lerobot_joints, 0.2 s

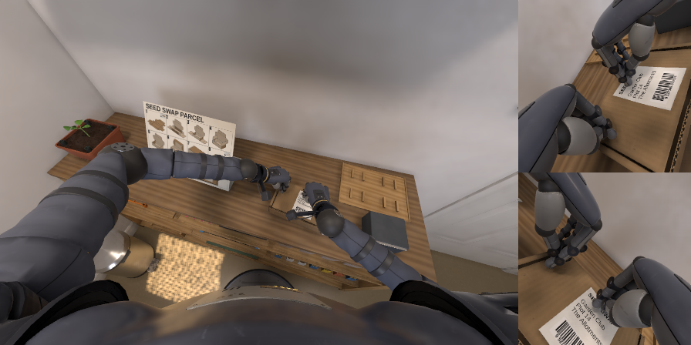R joints -4 36 -38 120 -20 -59 61, 441 -182 907, 28 -1 -96, 96 -4 28, 0, tips 14 55 119, 22 48 124, 3 49 125, -12 51 122, -27 53 110. L joints 68 17 -109 84 59 -18 21, 475 -92 900, -3 -17 -98, -42 90 -15, 0, tips 13 -57 118, 21 -44 122, 4 -52 126, -13 -51 121, -28 -53 109. Torso joints 848. Base. Head 0 56. Camera 121 0 1547, 56 0 -83, 0 -100 0
{"right_j1.pos": -4.4, "right_j2.pos": 36.2, "right_j3.pos": -37.9, "right_j4.pos": 119.5, "right_j5.pos": -19.9, "right_j6.pos": -58.9, "right_j7.pos": 60.8, "right_grip.pos": 0, "right_thumb_x.pos": 13.9, "right_thumb_y.pos": 55.3, "right_thumb_z.pos": 119.2, "right_index_x.pos": 22.2, "right_index_y.pos": 48.0, "right_index_z.pos": 124.5, "right_middle_x.pos": 3.3, "right_middle_y.pos": 49.2, "right_middle_z.pos": 124.7, "right_ring_x.pos": -12.1, "right_ring_y.pos": 51.1, "right_ring_z.pos": 121.9, "right_little_x.pos": -27.5, "right_little_y.pos": 53.0, "right_little_z.pos": 109.6, "left_j1.pos": 67.6, "left_j2.pos": 16.9, "left_j3.pos": -109.3, "left_j4.pos": 84.0, "left_j5.pos": 58.9, "left_j6.pos": -18.1, "left_j7.pos": 20.6, "left_grip.pos": 0, "left_thumb_x.pos": 13.5, "left_thumb_y.pos": -56.7, "left_thumb_z.pos": 118.3, "left_index_x.pos": 20.6, "left_index_y.pos": -43.5, "left_index_z.pos": 122.3, "left_middle_x.pos": 3.6, "left_middle_y.pos": -51.9, "left_middle_z.pos": 125.6, "left_ring_x.pos": -12.7, "left_ring_y.pos": -50.8, "left_ring_z.pos": 121.3, "left_little_x.pos": -27.8, "left_little_y.pos": -53.0, "left_little_z.pos": 109.2, "t1.pos": 848.0, "forward.pos": 0.0, "left.pos": 0.0, "turn_left.pos": 0.0, "pan.pos": 0.0, "tilt.pos": 55.9}

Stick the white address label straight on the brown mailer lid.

{"right_j1.pos": -4.3, "right_j2.pos": 36.2, "right_j3.pos": -37.9, "right_j4.pos": 119.3, "right_j5.pos": -19.7, "right_j6.pos": -58.9, "right_j7.pos": 60.7, "right_grip.pos": 0, "right_thumb_x.pos": 18.9, "right_thumb_y.pos": 72.3, "right_thumb_z.pos": 109.1, "right_index_x.pos": 19.2, "right_index_y.pos": 33.0, "right_index_z.pos": 117.5, "right_middle_x.pos": 4.3, "right_middle_y.pos": 41.2, "right_middle_z.pos": 120.7, "right_ring_x.pos": -12.1, "right_ring_y.pos": 51.6, "right_ring_z.pos": 122.1, "right_little_x.pos": -27.5, "right_little_y.pos": 53.7, "right_little_z.pos": 109.7, "left_j1.pos": 67.2, "left_j2.pos": 16.6, "left_j3.pos": -109.8, "left_j4.pos": 83.0, "left_j5.pos": 59.2, "left_j6.pos": -17.4, "left_j7.pos": 20.0, "left_grip.pos": 0, "left_thumb_x.pos": 20.4, "left_thumb_y.pos": -79.1, "left_thumb_z.pos": 102.7, "left_index_x.pos": 19.2, "left_index_y.pos": -29.6, "left_index_z.pos": 114.5, "left_middle_x.pos": 5.0, "left_middle_y.pos": -39.3, "left_middle_z.pos": 118.7, "left_ring_x.pos": -12.7, "left_ring_y.pos": -50.9, "left_ring_z.pos": 121.4, "left_little_x.pos": -27.8, "left_little_y.pos": -53.3, "left_little_z.pos": 109.2, "t1.pos": 847.8, "forward.pos": 0.0, "left.pos": -0.1, "turn_left.pos": 0.0, "pan.pos": 0.1, "tilt.pos": 55.9}
